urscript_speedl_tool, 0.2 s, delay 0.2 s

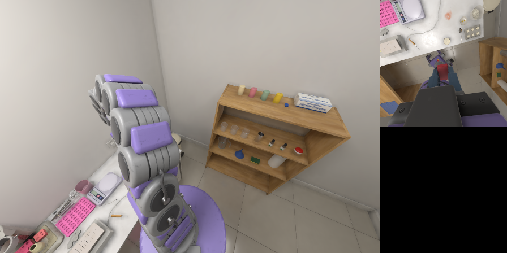R -322 562 405, 1 100 -1, 52 0 86, 24. Base. Head -89 46. Camera 1130, 0 72 69, 100 0 0

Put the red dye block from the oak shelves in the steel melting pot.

speedl(in_tool([0.002, -0.002, 0.001, 0.00, 0.00, 0.00]), a=5)
rq_move(255)
set_base([0.249, 0.165, 0.58])
set_head([0.00, 0.00])
